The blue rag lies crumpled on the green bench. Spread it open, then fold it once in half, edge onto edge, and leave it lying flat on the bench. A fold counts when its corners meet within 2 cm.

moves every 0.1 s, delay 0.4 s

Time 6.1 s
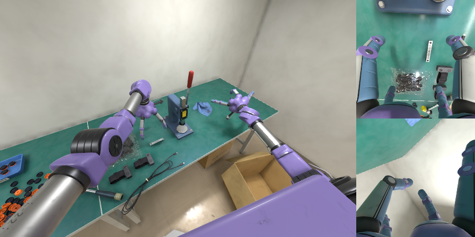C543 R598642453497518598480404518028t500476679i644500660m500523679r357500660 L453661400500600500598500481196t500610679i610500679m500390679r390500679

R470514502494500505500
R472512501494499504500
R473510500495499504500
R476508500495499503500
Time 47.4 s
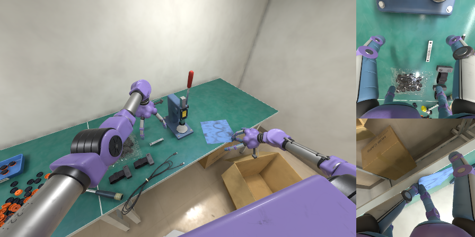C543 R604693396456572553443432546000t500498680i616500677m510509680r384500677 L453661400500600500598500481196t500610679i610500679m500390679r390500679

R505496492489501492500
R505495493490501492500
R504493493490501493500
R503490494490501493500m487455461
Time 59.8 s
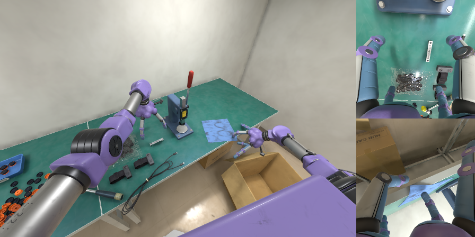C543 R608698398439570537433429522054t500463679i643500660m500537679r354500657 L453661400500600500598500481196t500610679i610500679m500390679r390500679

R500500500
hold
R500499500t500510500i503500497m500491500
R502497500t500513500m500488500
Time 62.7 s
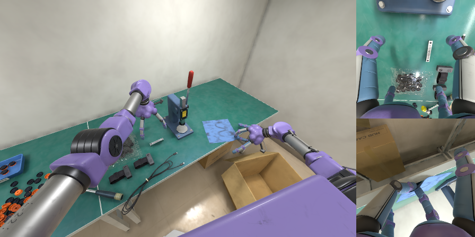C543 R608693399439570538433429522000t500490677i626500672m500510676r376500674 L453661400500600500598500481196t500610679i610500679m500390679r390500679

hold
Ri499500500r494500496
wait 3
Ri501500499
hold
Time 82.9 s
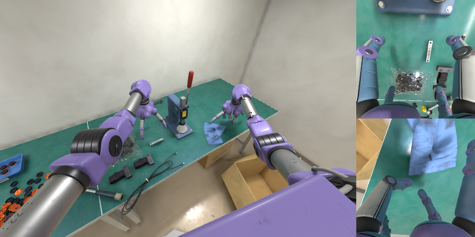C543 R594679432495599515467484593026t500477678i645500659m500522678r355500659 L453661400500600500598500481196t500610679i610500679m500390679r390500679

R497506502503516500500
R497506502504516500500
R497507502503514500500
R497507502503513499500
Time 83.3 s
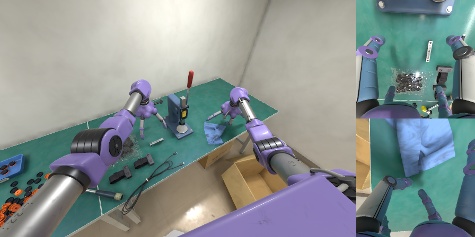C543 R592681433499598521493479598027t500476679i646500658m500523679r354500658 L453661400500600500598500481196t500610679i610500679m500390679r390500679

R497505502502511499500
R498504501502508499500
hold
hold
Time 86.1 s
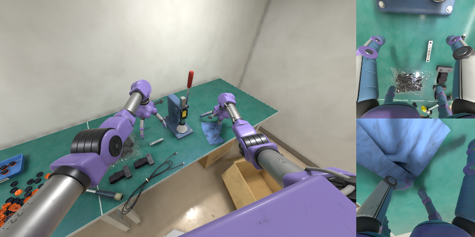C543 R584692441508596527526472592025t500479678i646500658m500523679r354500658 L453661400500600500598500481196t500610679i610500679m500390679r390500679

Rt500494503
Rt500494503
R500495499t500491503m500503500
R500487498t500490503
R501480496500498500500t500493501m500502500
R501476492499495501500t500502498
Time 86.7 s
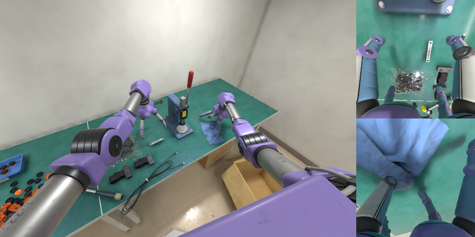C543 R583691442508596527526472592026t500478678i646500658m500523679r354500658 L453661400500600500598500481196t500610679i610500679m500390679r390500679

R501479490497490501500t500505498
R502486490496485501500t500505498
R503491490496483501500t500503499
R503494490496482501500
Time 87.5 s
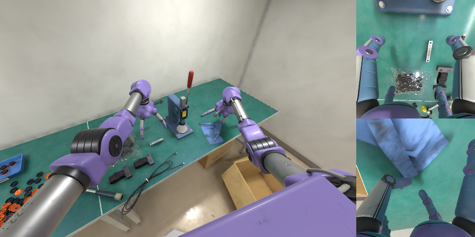C543 R584679436501597524504476597033t500474679i646500658m500526679r354500658 L453661400500600500598500481196t500610679i610500679m500390679r390500679

R501499489497482500500
R500499488497482500500
R500500487497483499500
R499501487497483499500
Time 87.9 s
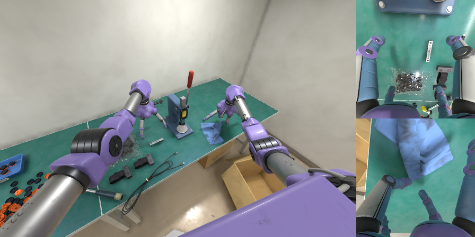C543 R584678431496598517477482596032t500474679i646500658m500526679r354500658 L453661400500600500598500481196t500610679i610500679m500390679r390500679

R498500487497482499500
R498500487497482499500
R497500486497482499500
R496501486497482499500
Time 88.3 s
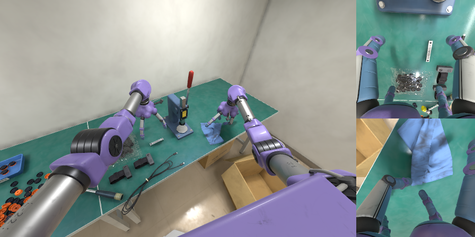C543 R584678426493599512452486587032t500474679i646500658m500526679r354500658 L453661400500600500598500481196t500610679i610500679m500390679r390500679

R496501486497482499500
R496501485497482499500
R495501485497482499500
R494501485497483499500
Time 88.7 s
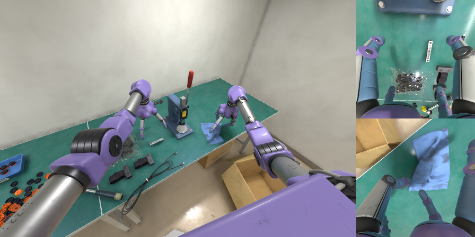C543 R583678420493600506430490571032t500474679i646500658m500526679r354500658 L453661400500600500598500481196t500610679i610500679m500390679r390500679

R494501484497483499500
R495501484497482499500
R495501484497482499500
R493502484497482500500
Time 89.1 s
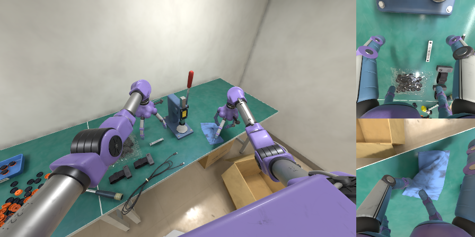C543 R581678414493600501415494552032t500474679i646500658m500526679r354500658 L453661400500600500598500481196t500610679i610500679m500390679r390500679

R493503483497482499500
R493504483497482499500
R492505483496482499500
R492506482495483499500
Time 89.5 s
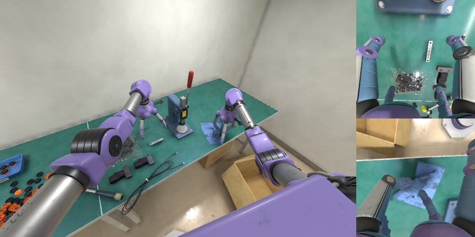C543 R579678406496600496403497525032t500474679i646500658m500526679r354500658 L453661400500600500598500481196t500610679i610500679m500390679r390500679

R492508484496484499500
R494509487496485499500
R495512490496487499500
R497514493497490499500
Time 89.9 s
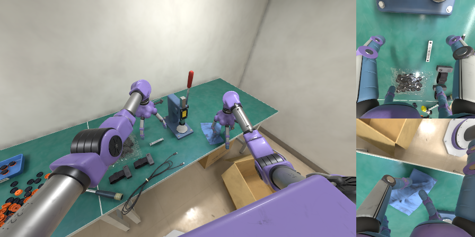C543 R576680399499600491400499501032t500474679i646500658m500526679r354500658 L453661400500600500598500481196t500610679i610500679m500390679r390500679

R499512496498494499500
hold
R499501500
hold
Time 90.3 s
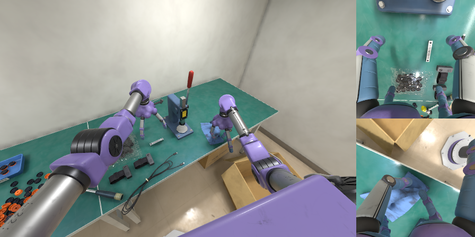C543 R573685393503599485403499477032t500474679i646500658m500526679r354500658 L453661400500600500598500481196t500610679i610500679m500390679r390500679

hold
R500503500
R499509501
R498513501
R499512501
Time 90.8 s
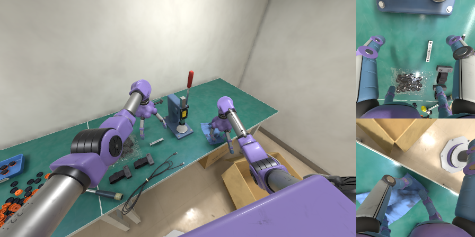C543 R573687392504599484404500473032t500474679i646500658m500526679r354500658 L453661400500600500598500481196t500610679i610500679m500390679r390500679

R500510500
R500507500
R500505500
R500505500
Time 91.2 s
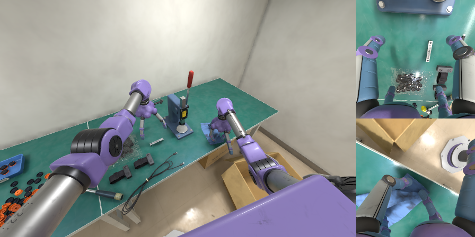C543 R572690393504599484404500473032t500474679i646500658m500526679r354500658 L453661400500600500598500481196t500610679i610500679m500390679r390500679

hold
Rt500499501
Rr501500501
Rm499501501
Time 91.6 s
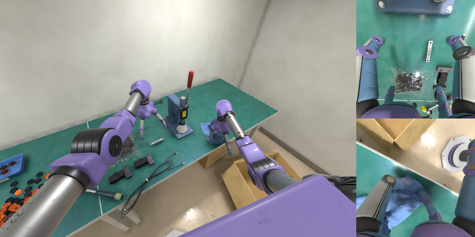C543 R573693393504599484404500473032t500474678i646500658m500526679r354500657 L453661400500600500598500481196t500610679i610500679m500390679r390500679

Rt500498502
hold
Rm498501501
R500505500499502500500t500497501r501500500
R500504503499505500500m498502501
R501504506499509501500t500496501r501500500
R502505509498513501500
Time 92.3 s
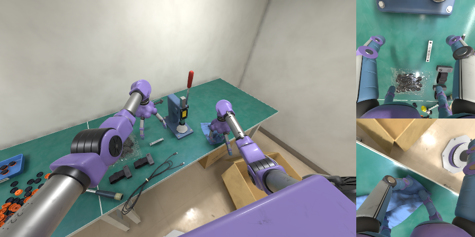C543 R573693393504599485404500473030t500476679i646500658m501525679r354500657 L453661400500600500598500481196t500610679i610500679m500390679r390500679

R502504511498516500500t500496502
R502504511499517500500t500496502
R502505512499518500500t500496502
R502505512499518500500r502499502
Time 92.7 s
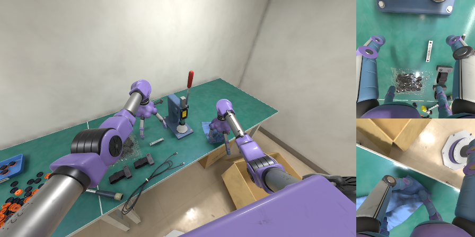C543 R573693395502599484402500483030t500476678i646500658m501525679r354500657 L453661400500600500598500481196t500610679i610500679m500390679r390500679

R501505512499517500500
R501504512499517500500m498502501
R500505512499518500500r502499503
R500505511499518500500
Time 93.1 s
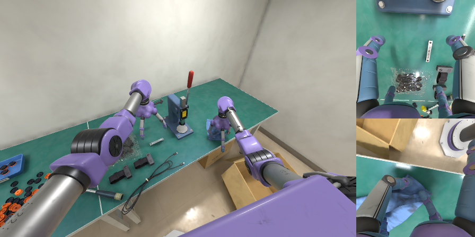C543 R573693401498599483400499508031t500475679i646500658m500525679r353500656 L453661400500600500598500481196t500610679i610500679m500390679r390500679

R500504510499518501500
R500505510499518501500r503500503
R499505511500518501500
R499504510499518500500t500498501m500502500r504500503
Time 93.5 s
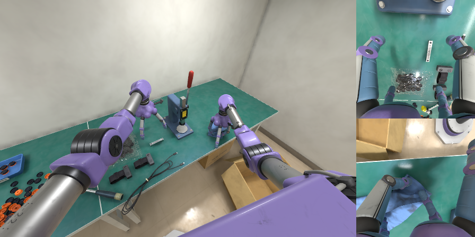C543 R573693406494599484406500533033t500474679i646500658m500526679r353500656 L453661400500600500598500481196t500610679i610500679m500390679r390500679

R499504510499518501500
R499505510499517501500t500499501
R499505509499517501500
R498505509499518501500r502499502
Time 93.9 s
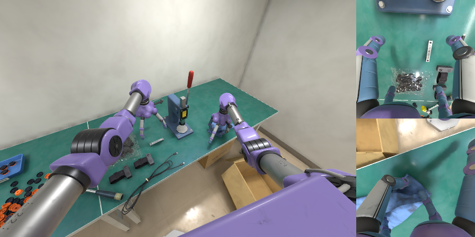C543 R573693411491599486417500556033t500473679i646500658m499526679r354500657 L453661400500600500598500481196t500610679i610500679m500390679r390500679

R498504509500518501500t500500501m500501501
R498505508500518502500t500501500
R498505507500518502500m501500501
R498505507500518501500t500499500
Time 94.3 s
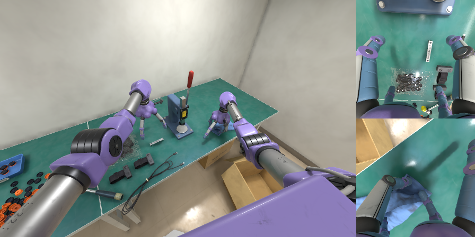C543 R573693415488599488431501573034t500473680i646500658m499527679r354500657 L453661400500600500598500481196t500610679i610500679m500390679r390500679

R497505506499518501500t500499500
R497504505499518502500
R497505505500518502500
R497505505500518501500
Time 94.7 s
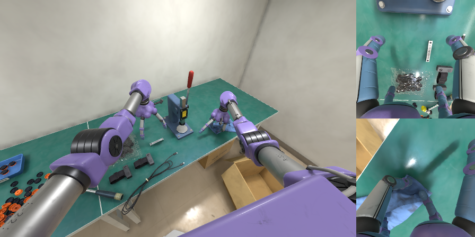C543 R572693420485599492453500588033t500474679i646500658m500527679r354500658 L453661400500600500598500481196t500610679i610500679m500390679r390500679

R495505504500518501500m499502500
R495505504500517502500
R495505503500517502500
R495505503500518502500m499502501
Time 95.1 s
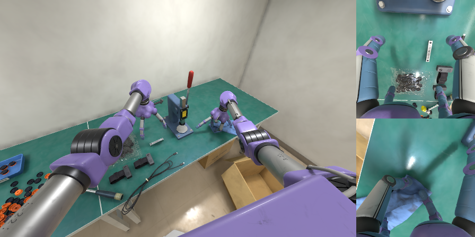C543 R571693423484599496477500597032t500474679i646500658m501525679r354500657 L453661400500600500598500481196t500610679i610500679m500390679r390500679

R494505502500518502500
R494505502500518502500t500498501
R495505501500518501500
R495506500500518501500
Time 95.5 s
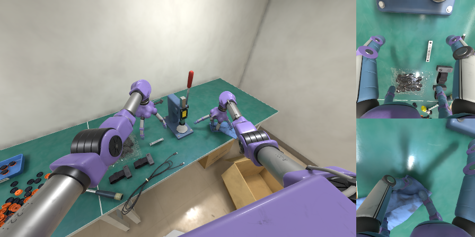C543 R569693425484599500502500600032t500475678i646500658m500526678r354500657 L453661400500600500598500481196t500610679i610500679m500390679r390500679

R496505499500518502500
R496505498500518502500
R496506498500518501500t500497501
R496506497501518501500
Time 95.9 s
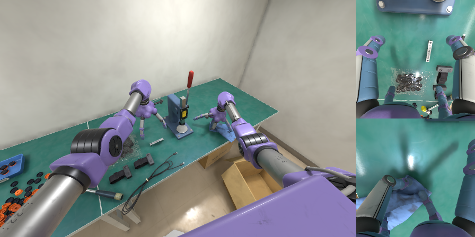C543 R567693427485599505531500595031t500475678i646500658m500526678r354500657 L453661400500600500598500481196t500610679i610500679m500390679r390500679

R496505497501518502500t500497502m499502502
R496506496500518502500
R495506496500517501500t500497502m499501501
R495506495500517501500
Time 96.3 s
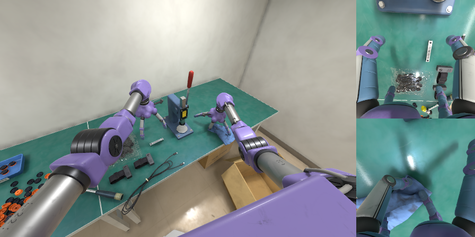C543 R566693427487599509554500584032t500475678i646500658m500526679r354500657 L453661400500600500598500481196t500610679i610500679m500390679r390500679

R495506495500515501500
R496506496500513501500
R497506496500509501500m498501500
hold
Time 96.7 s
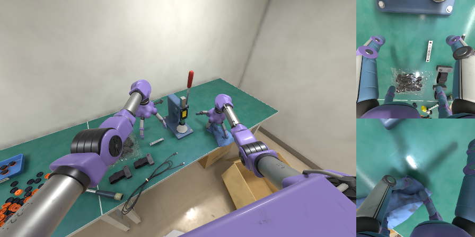C543 R565693426489599512574500567032t500475679i646500658m501526679r354500658 L453661400500600500598500481196t500610679i610500679m500390679r390500679

hold
Rm498501501
hold
Rt500496502
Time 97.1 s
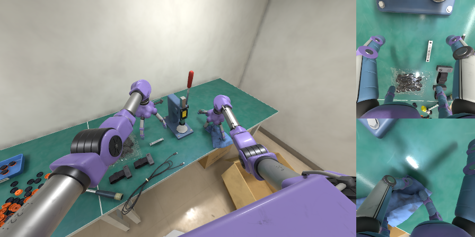C543 R563693425491599514584500555032t500475679i646500658m500526679r354500658 L453661400500600500598500481196t500610679i610500679m500390679r390500679

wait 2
R501506497
R505506490500502500500t500496501
R509506482499504499500r502500502
R512506477497504498500t500496501
R512505476496503498500
R513505476495503498500r499500499
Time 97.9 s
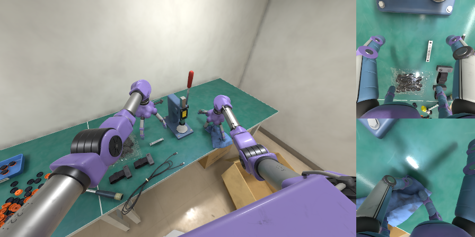C543 R564693424491599513584500555032t500474679i646500658m500526679r354500658 L453661400500600500598500481196t500610679i610500679m500390679r390500679

R513505476495502498500r498500498
R513505476496502498500t500498502
R514504476496502498500
R514504476496501498500
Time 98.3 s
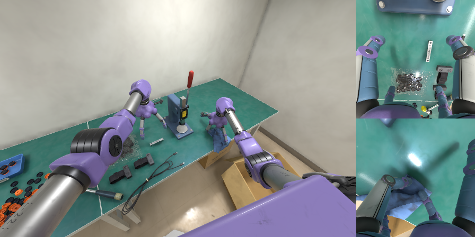C543 R568693417494599511586500551033t500473679i646500658m500525679r356500659 L453661400500600500598500481196t500610679i610500679m500390679r390500679

R513504477497501498500t500498501
R513504476497501499500
R513503477497501499500t500498501m500502500
R512503479498501499500
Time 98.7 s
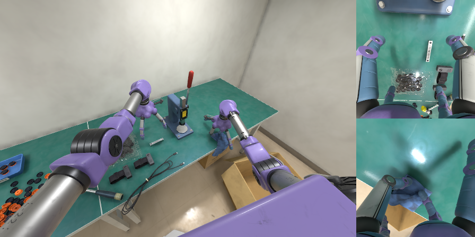C543 R574693406497600506588500548032t500474679i646500658m499525679r354500657 L453661400500600500598500481196t500610679i610500679m500390679r390500679

R509503483
R505503490
R503503496t500498501
hold
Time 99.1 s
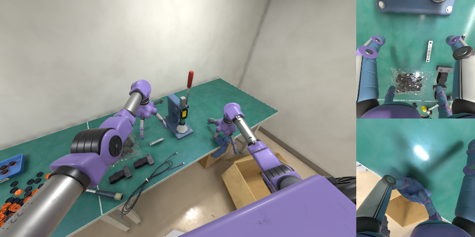C543 R578693398498600504589500546032t500474679i646500658m499525679r354500657 L453661400500600500598500481196t500610679i610500679m500390679r390500679

hold
Rm501501501
hold
Rm501500501
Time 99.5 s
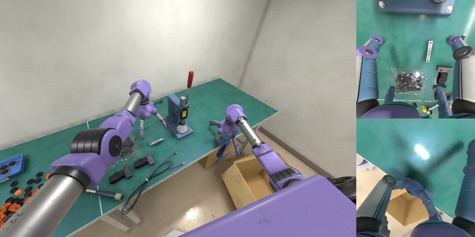C543 R581693394498600503589500546033t500474679i646500658m499527679r354500657 L453661400500600500598500482196t500610679i610500679m500390679r390500679

hold
hold
Rm500501500
hold
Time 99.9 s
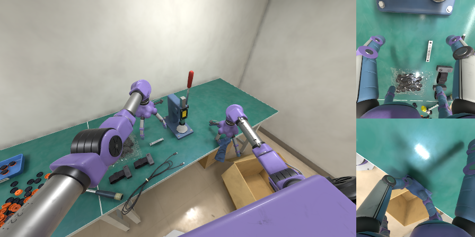C543 R581693393498600503589500546033t500474679i646500658m500526679r354500657 L453661400500600500598500481196t500610679i610500679m500390679r390500679

Rt500499500
hold
hold
hold
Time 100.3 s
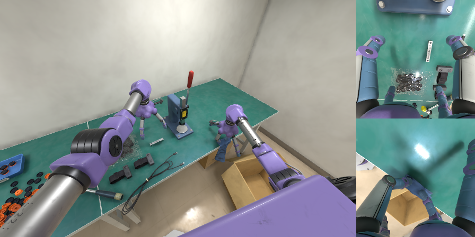C543 R581693393498600503589500546032t500474679i646500658m500526679r354500657 L453661400500600500598500481196t500610679i610500679m500390679r390500679

hold
hold
hold
hold
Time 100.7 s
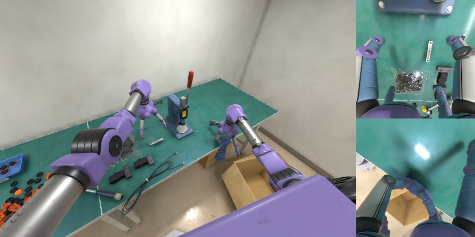C543 R581693393498600503589500546033t500474679i646500658m500526679r354500657 L453661400500600500598500481196t500610679i610500679m500390679r390500679

hold
hold
Rm500500501
R500503499499502500500t500500501
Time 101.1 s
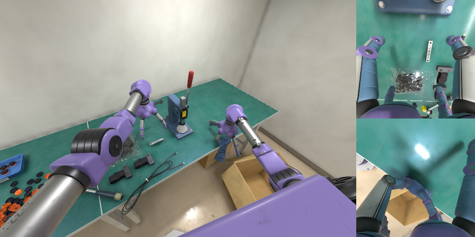C543 R581693393498600503589500546033t500474679i646500658m500526679r354500657 L453661400500600500598500481196t500610679i610500679m500390679r390500679

R499503500499505500500
R499504501499508499500
R499504502498512499500
R499504502498514500500t500498501
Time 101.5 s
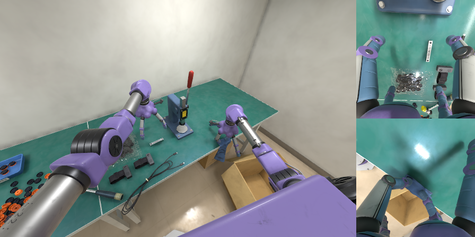C543 R581693393498600503589500546032t500474679i646500658m500526679r354500657 L453661400500600500598500481196t500610679i610500679m500390679r390500679

R499504502499515500500m500502501
R499504502500515500500t500497501
R499504502500514500500
R499504502500510500500m499503501
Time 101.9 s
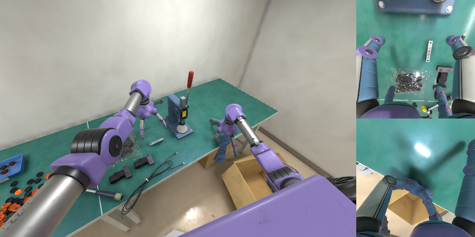C543 R580693394499600501594500535030t500476679i646500658m500525679r354500657 L453661400500600500598500481196t500610679i610500679m500390679r390500679

R499504501500505499500
Rt500497501m500504501
R500504499500501500500
Rt500496502
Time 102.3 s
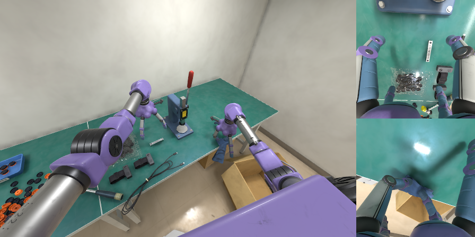C543 R580693395499600501599500513030t500475679i646500658m500524679r354500657 L453661400500600500598500481196t500610679i610500679m500390679r390500679

R500504500
Rt500496502
Rm500504502
Rt500495502
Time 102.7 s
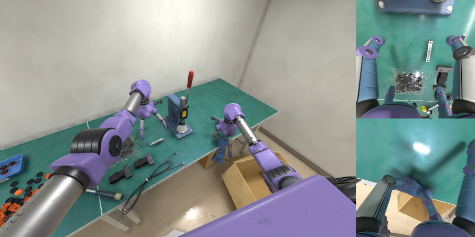C543 R580693396500600501599500510030t500475678i646500658m500525678r354500657 L453661400500600500598500481196t500610679i610500679m500390679r390500679

hold
hold
Rt500495503
hold
